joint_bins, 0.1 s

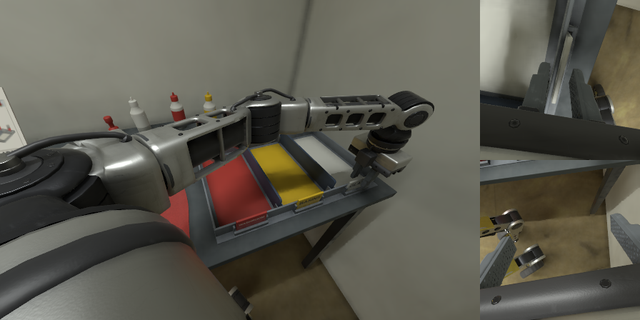R joints 84 67 -57 123 109 -81 -10, 378 -172 1046, 20 51 -84, 93 -36 0, 110. L joints 84 5 -81 56 78 -88 22, 565 7 879, 9 -5 -99, -47 -88 0, 24. Torso joints 349. Base. Head 42 42. Camera 102 56 1229, 55 50 -67, 67 -74 0

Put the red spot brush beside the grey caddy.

128 128 128 128 128 128 128 255 132 129 131 131 130 122 129 56 128 128 128 128 128 128
